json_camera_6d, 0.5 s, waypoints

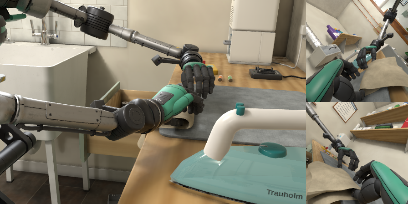R 68 31 783, 45 45 77, 43 -86 26, 18, tips 15 32 124, 21 65 125, 4 65 125, -13 66 122, -27 67 109. L 102 -7 878, 0 91 -41, -4 41 91, 38, tips 15 -20 125, 21 -73 125, 4 -73 125, -12 -74 122, -28 -75 109. Camera 471, 3 -95 -31
{"right": {"position": [0.068, 0.031, 0.783], "rotation": [-0.781, -0.218, 0.585, 0.433, -0.864, 0.256], "gripper": 0.018, "thumb": [0.015, 0.032, 0.124], "index": [0.021, 0.065, 0.125], "middle": [0.004, 0.065, 0.125], "ring": [-0.013, 0.066, 0.122], "little": [-0.027, 0.067, 0.109]}, "left": {"position": [0.102, -0.007, 0.878], "rotation": [-0.999, -0.016, -0.041, -0.044, 0.412, 0.910], "gripper": 0.038, "thumb": [0.015, -0.020, 0.125], "index": [0.021, -0.073, 0.125], "middle": [0.004, -0.073, 0.125], "ring": [-0.012, -0.074, 0.122], "little": [-0.028, -0.075, 0.109]}}

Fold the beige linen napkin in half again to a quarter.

{"right": {"position": [0.075, 0.034, 0.783], "rotation": [-0.787, -0.216, 0.578, 0.430, -0.864, 0.262], "gripper": 0.028, "thumb": [0.015, 0.022, 0.126], "index": [0.021, 0.065, 0.125], "middle": [0.004, 0.065, 0.125], "ring": [-0.013, 0.066, 0.122], "little": [-0.027, 0.067, 0.109]}, "left": {"position": [0.107, -0.003, 0.879], "rotation": [-0.999, -0.016, -0.041, -0.044, 0.411, 0.911], "gripper": 0.045, "thumb": [0.013, -0.013, 0.125], "index": [0.021, -0.072, 0.125], "middle": [0.004, -0.073, 0.125], "ring": [-0.012, -0.074, 0.122], "little": [-0.028, -0.076, 0.110]}}
